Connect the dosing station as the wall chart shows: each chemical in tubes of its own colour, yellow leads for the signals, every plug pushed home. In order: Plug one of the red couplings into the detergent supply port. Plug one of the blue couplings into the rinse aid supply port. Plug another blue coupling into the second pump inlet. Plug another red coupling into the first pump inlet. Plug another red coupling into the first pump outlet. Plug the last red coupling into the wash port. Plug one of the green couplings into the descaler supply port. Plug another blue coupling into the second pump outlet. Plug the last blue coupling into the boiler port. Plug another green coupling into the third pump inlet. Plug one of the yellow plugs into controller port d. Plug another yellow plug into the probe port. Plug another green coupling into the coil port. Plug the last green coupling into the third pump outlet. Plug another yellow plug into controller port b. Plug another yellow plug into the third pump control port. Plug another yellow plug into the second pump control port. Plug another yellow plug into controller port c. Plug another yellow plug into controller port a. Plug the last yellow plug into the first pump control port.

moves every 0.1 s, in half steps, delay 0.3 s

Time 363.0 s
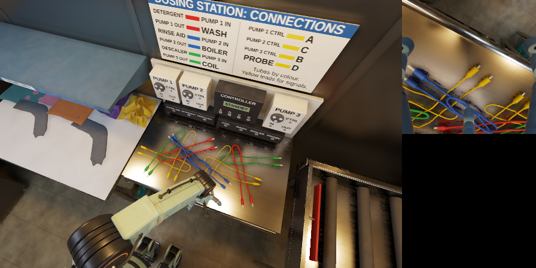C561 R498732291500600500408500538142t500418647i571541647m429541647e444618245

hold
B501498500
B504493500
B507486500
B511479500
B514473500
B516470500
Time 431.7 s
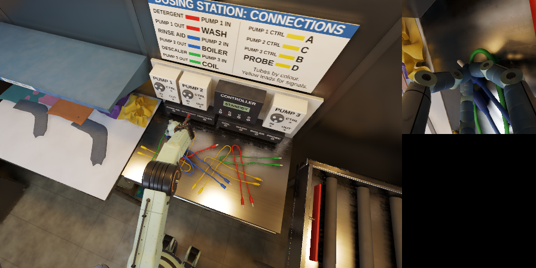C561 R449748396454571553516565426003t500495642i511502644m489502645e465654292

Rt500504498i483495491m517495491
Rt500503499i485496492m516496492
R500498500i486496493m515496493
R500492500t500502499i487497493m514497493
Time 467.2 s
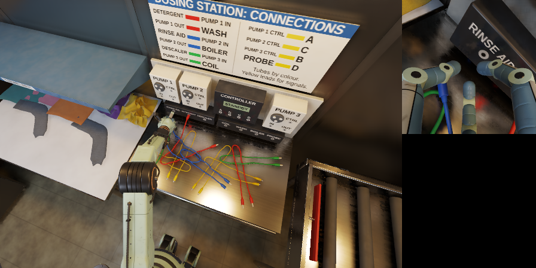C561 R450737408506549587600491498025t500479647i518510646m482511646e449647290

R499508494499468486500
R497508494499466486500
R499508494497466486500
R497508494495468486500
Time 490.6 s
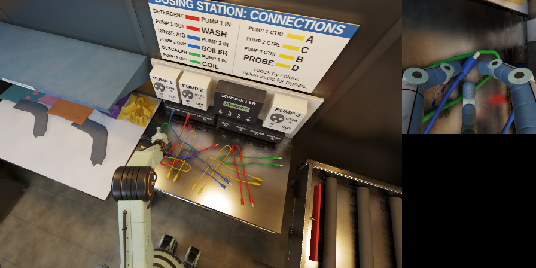C561 R436748384485568572578464551025t500480647i518510647m483510647e449638284

R501506510498478500500t500498500
R501508510498478500500
R501508508500484500500t500497501
Rm498500501
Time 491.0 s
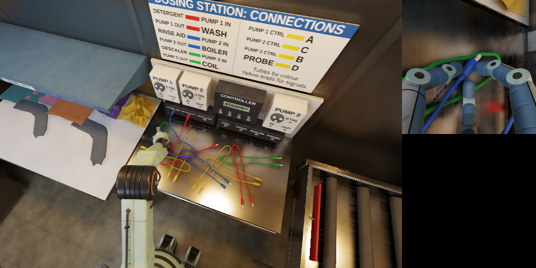C561 R435749385476568569571463561021t500482647i516509647m484509646e452640285

hold
hold
R498500502500502500500t500496502
R496492502498504500500m497500502
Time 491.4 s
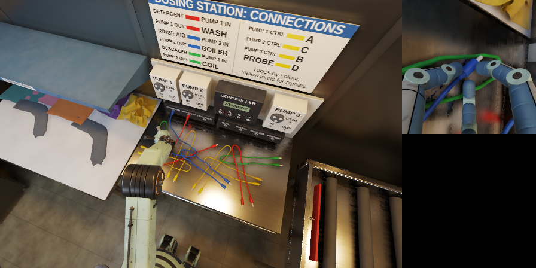C561 R435749386468568566563463568020t500482646i516509647m485509646e454642287

R494488503498504500500
R495490508500504502500t500500499m498500501
R495496510500504502500t500502499m501500499
R495504510500504500500
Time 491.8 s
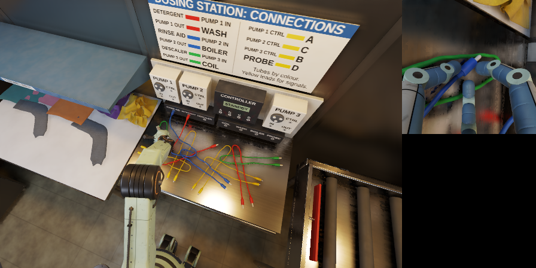C561 R435748387470569566564464567023t500479648i516509647m483509647e454641286

R497508506
R500510502500502500500
R502510502
R502510502
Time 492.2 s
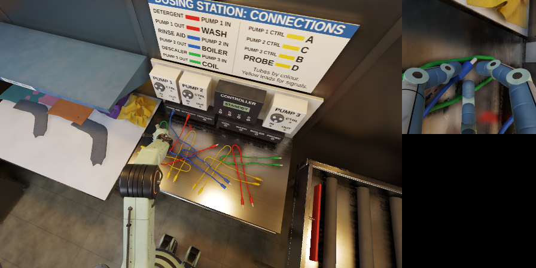C561 R434748388471569567566464566022t500480647i516509647m483509647e452641286

R500510500
Rm499500500
hold
Rm498499500
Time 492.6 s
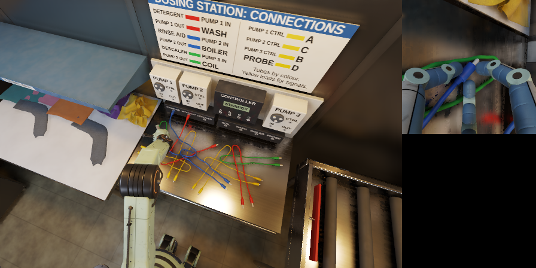C561 R434749389471568567567464565020t500482646i516509647m485510646e452642287

Rm497499501
R500508502t500497501
R498508502
R496510504t500496502m497498501
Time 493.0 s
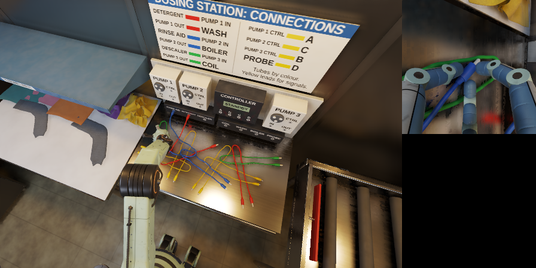C561 R434749389471568567567464565020t500483646i516509647m485510646e452642287

Rm496498501
R496510504
Rt500495502
Rm496497500
Rt500494502
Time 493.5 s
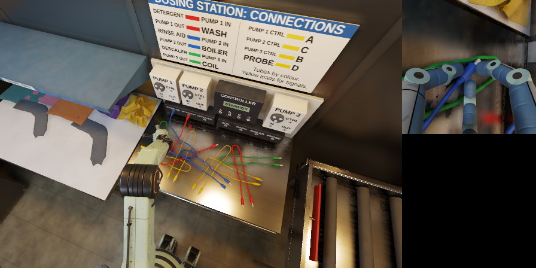C561 R433749389472568567567464565020t500483646i516509647m485511647e452643287

Rt500500502i497498500m501496500
R498512504t500501500i496498498m503496498
Rt500505498i492495496m508494496
R500512502t500505498i492495496m508494496
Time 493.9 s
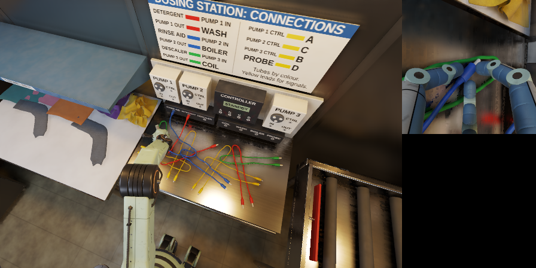C561 R433749389472569567567464565020t500483646i516509647m484510646e452643287

R500512502
R500512502i497498499
hold
R502512502
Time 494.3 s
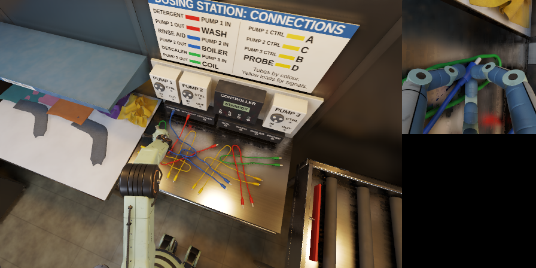C561 R433749389471568567567464565010t500487645i509505644m489510645e452643287

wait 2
R500508502
R500502502
R500496502
R500488502
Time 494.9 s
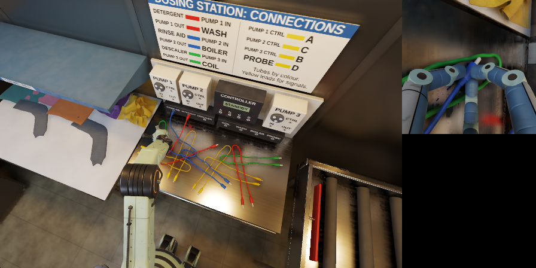C561 R433749389471568567567464565010t500487645i509505644m490511645e452643288

R500480500i498500500m504494498
R500476498t500503499i500501501m502495499
R502476500
R502480502
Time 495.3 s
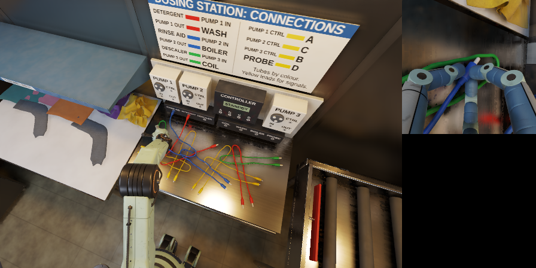C561 R433748389471569567567464565009t500486646i508504643m490510645e452642287

R502488502t500502499i502501501m501496499
R500496500
hold
Ri501500500m502497499
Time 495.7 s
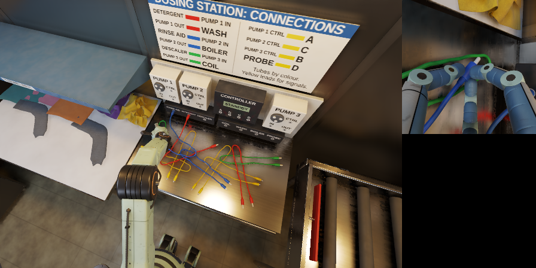C561 R433743389471569567567464565010t500485646i508505644m489510646e452639285

R500500500
R500494500502504500500
R502488498502510500500
R504478498502516500500
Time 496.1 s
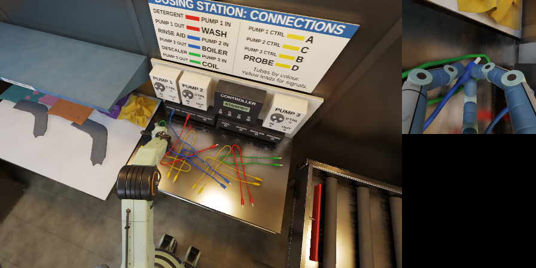C561 R433743389471569567567464565011t500485646i510506645m489509646e452639285

R510468499500522500500
R520458498498528502500
R530452501496532506500
R538452501495534508500
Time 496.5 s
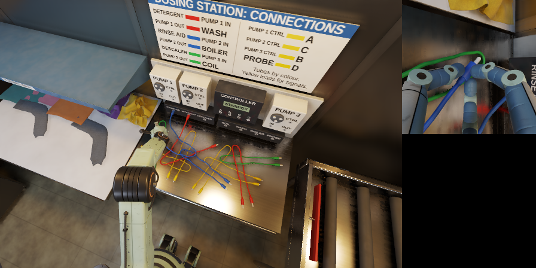C561 R434739389478568570573464558011t500485646i510505645m489509646e451637283

R542454502496534506500
R548454502497534506500
R554454503499534506500
R556456505500536504500
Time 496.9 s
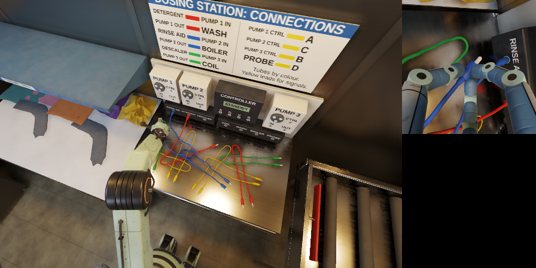C561 R442729389492569572586469540012t500485646i510505645m488509646e450631278

R556458507500536504500t500503499i499500500m504497498
R555460509499532506500t500504499i497499499m504496498
R553464509495528508500t500498501i503502501m497500501
R543472508493520511500i504502502m496501502
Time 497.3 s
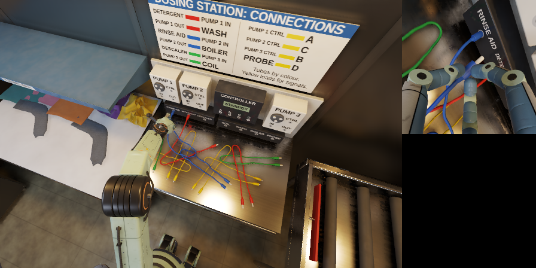C561 R454719390508570571595473516009t500486646i510505645m490508646e451627273

R533480509493512513500i504502502
R527484508495506516500
R521488508496504520500
R519492508498502520500
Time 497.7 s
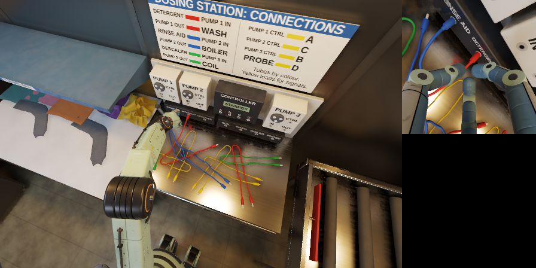C561 R464712391515573566598481499012t500486646i512507646m489507646e453626272

R517492508500498522500
R518492506502496522500
R518494506504496524500
R515496507506496525500
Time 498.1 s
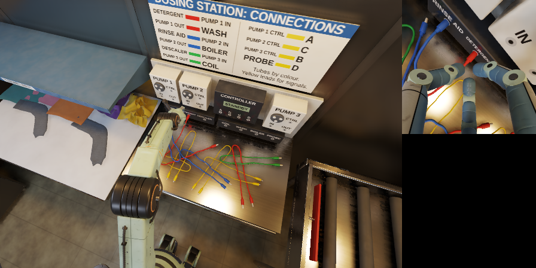C561 R469710393506577564600495497013t500485646i513507646m488507646e456627273

R515496507510496525500
R513496507512498525500
R513496507514498525500
R511498507518500526500
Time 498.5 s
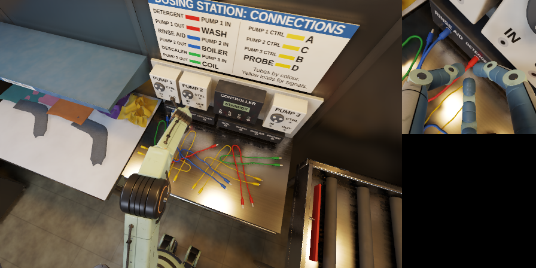C561 R472709394490574567599513500013t500485646i513507646m488507647e461629274

R511498507518502524500
R509498509518504522500
R507500507520506520500
R505500506517506515500
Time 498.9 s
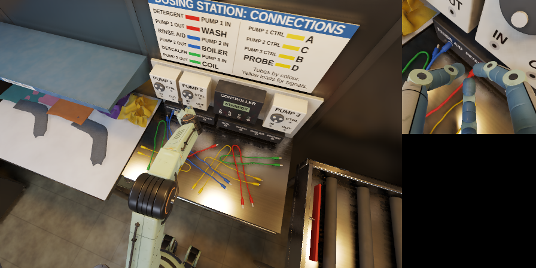C561 R474708396477563574595531503013t500485646i513507646m488507647e466630274

R504500504513506511500
R502500504511506507500
R502500502508504505500
R500500502504502502500
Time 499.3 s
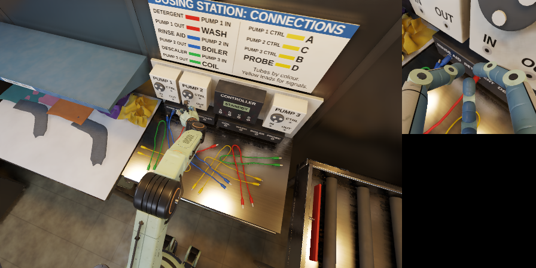C561 R476707398473549583590543504013t500485646i513507646m488507647e469632275

hold
hold
hold
R497500494503502494500t500495500i505503500m495503500
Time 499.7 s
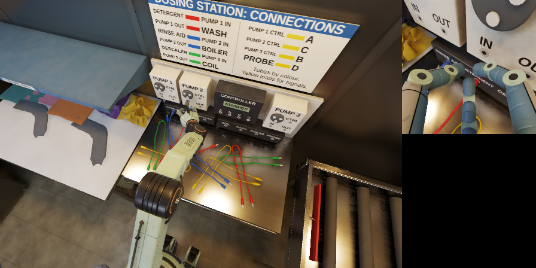C561 R476707398474545586589545504013t500485646i513507646m488507647e469632275

R491502489503502486500
R483504489502502480500
R477506490500500474500
R464510493499498470500
R454514498499496466500m499500500
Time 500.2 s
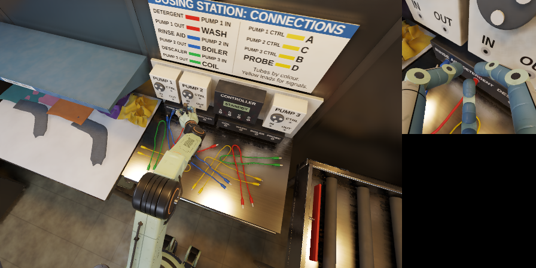C561 R475707397477545586591540504020t500481646i516509646m485509646e468631274

R446522503495492465500
R441524507493488465500
R439530513493486467500
R438534517491486469500
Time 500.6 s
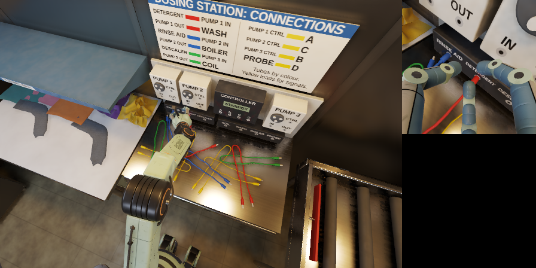C561 R468710396486549586598519505024t500480646i518510647m483510647e462628273

R438540519489484469500
R440542519491484469500
R444546521491484469500
R446552523488484471500
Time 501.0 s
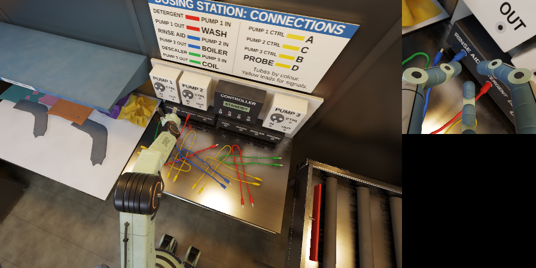C561 R455716398491557582599495514024t500480646i518510647m482510647e456630276

R452554524490486473500
R458554522490488475500
R470550518491492483500
R481548512495496494500
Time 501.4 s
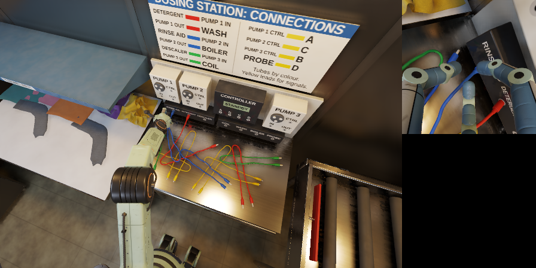C561 R443727403496565576592474528024t500480646i518510647m482510647e449637283

R491540509498498500500
R496530504498500502500
R500514502
R500506500
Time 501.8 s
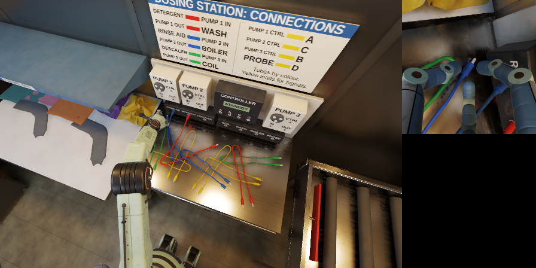C561 R436738406499570572586464536024t500480646i518510647m482510647e444646290

hold
hold
hold
R502502504
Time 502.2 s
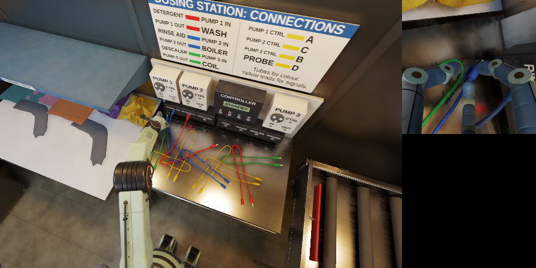C561 R435743407499571571587465536024t500480646i518510647m482510647e444649291

R503504510
R505504514500502500500
R506502519
R510504521500504500500
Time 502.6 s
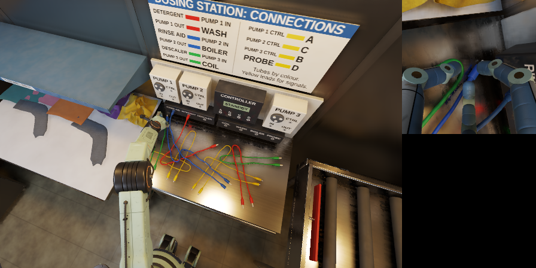C561 R435743407499571571587465536024t500480646i518510647m482510647e444649292

R514504521
R516506519500504500500
R521506516500506498500
R521508512m500501500
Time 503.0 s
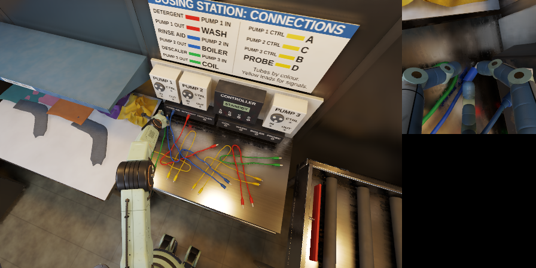C561 R437744411500571571587465534024t500480646i518510647m482510647e444653293

R517512508500504500500
R510516505
R504516502
R500514498
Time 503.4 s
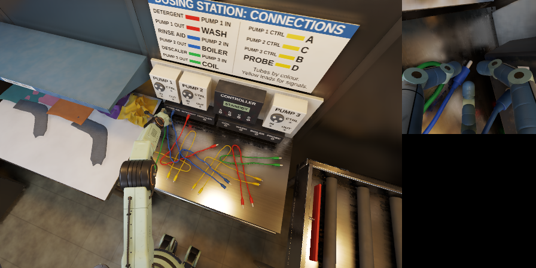C561 R441745414503571571588465531025t500480646i518510647m482510647e445656295

R500510496
R500506498
hold
hold
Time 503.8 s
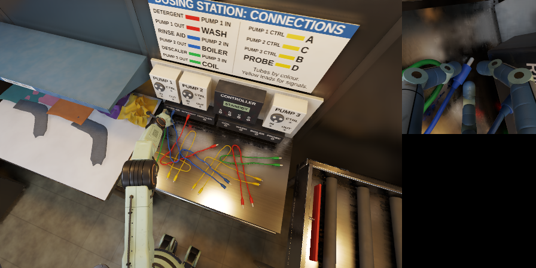C561 R442748415504571571589465530025t500480646i518510647m482510647e445658296

Rt500504500i496498500m504497500
R500504500
Rt500504501i496498500m504497500
Ri496497500m502499500
R500504500t500502499i496498498m505497498
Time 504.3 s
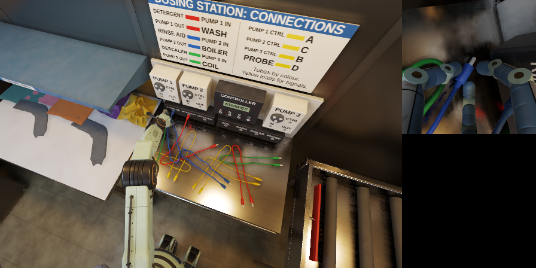C561 R442749414504571571589465530023t500481646i517510647m483510647e445658296

Rt500506497i492495496m510494495
R500506500t500507497i492495496m511493495
Ri494497497
hold
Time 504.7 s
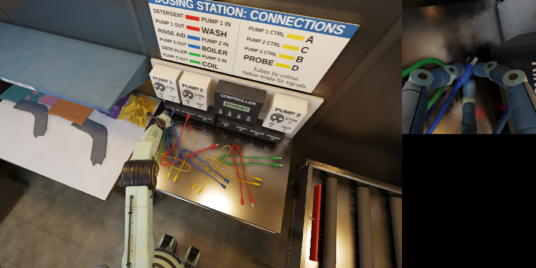C561 R442749414504571571589465530015t500485647i512507646m486509647e445659296

hold
R494498497500498500500
R487492493
R477488484498502502500i498499499m506494496
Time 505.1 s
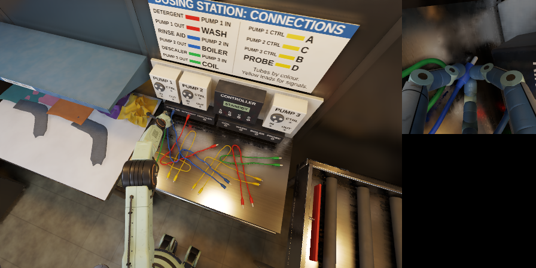C561 R442749414504571571589465530009t500486646i508505644m488509647e445659297

R474486476494506503500t500505498i500500501m505494497
R469486467492512503500
R465490463494516503500
R463490461496516502500i499499500
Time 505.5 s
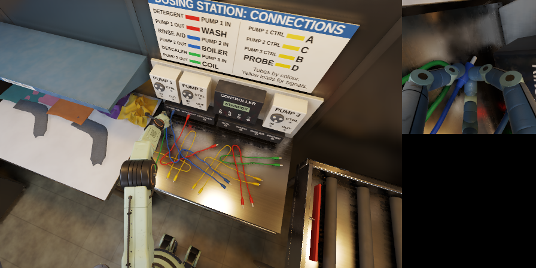C561 R439748413504571570589465530008t500486646i506504643m489509646e444656295

R467494459496516498500
R477498462500516496500
R483500466504514496500
R488502473504510496500
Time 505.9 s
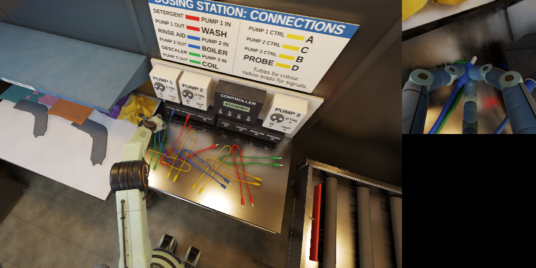C561 R432745405509574566592469522008t500485647i507504644m489509646e439650292

R494502477504508498500
R495502484504506498500
R497502490504504498500
R499502494
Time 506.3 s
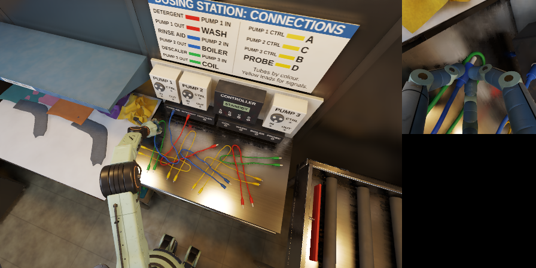C561 R428745397518573567593466513008t500485647i506504644m489509646e435646289

hold
hold
hold
R498504500
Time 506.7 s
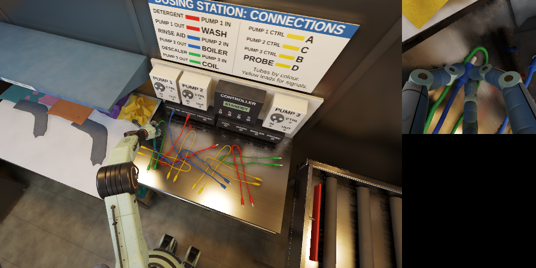C561 R428745395520570568593465509008t500485647i506504644m489509646e434645288

R496508500
R498510500
R500508500
R502506500
hold
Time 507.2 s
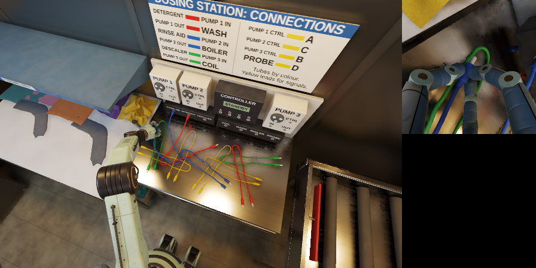C561 R427746395520570568593465509008t500485647i506504644m489509646e433646288

hold
hold
R502502500504494498500t500504499i500500499m503495498
R502504500508488499500t500501500i500500499m501498500
